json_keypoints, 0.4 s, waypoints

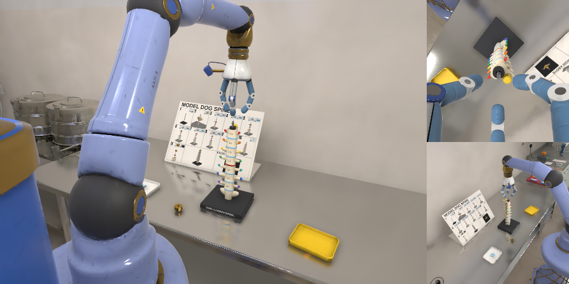R 524 -183 342, 0 0 -100, 99 -15 0, 43, tips 0 -30 147, 25 15 146, -26 15 147. Base. Camera -270 -190 525, 93 8 -35, 10 -99 4
{"arm": {"points": [524.6, -182.9, 462.3, 493.0, -178.1, 342.5, 555.3, -187.4, 342.2], "thumb": [0.0, -29.7, 146.9], "index": [25.2, 14.8, 146.4], "middle": [-25.5, 14.8, 146.6]}, "base": [0.0, 0.0, 0.000]}

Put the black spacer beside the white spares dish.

{"arm": {"points": [525.3, -182.7, 443.2, 495.2, -173.3, 323.2, 555.0, -193.4, 323.3], "thumb": [0.0, -30.0, 146.9], "index": [25.3, 14.8, 146.3], "middle": [-26.1, 15.2, 146.7]}}
